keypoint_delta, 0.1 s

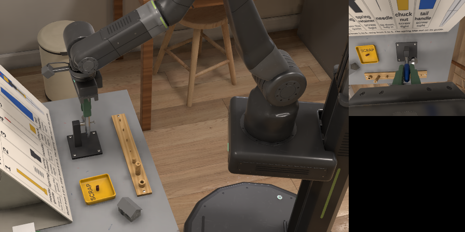R -184 1054 1132, 0 100 0, -33 0 94, 15. Camera 1991, 3 69 73, 100 -5 0

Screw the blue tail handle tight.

R500500500486500513515499488
